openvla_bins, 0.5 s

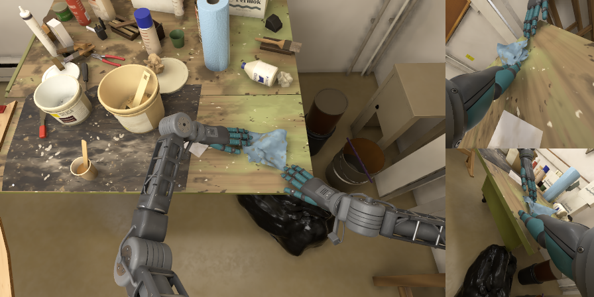R 260 156 823, 3 33 94, -62 -73 28, 30, tips 56 104 74, 27 144 96, 5 155 99, -17 144 97. L -7 0 911, 10 34 93, -98 19 4, 30, tips 56 -104 74, 27 -143 97, 4 -154 101, -18 -145 98. Base. Camera 1587, -4 -46 -89

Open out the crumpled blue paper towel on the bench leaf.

141 144 119 128 128 128 71 128 128 128 128 128 128 128 126 130 128 128 128 128 128 128 128 128 128 39 128 128 128 128 128 128 128 127 129 128 128 128 128 128 128
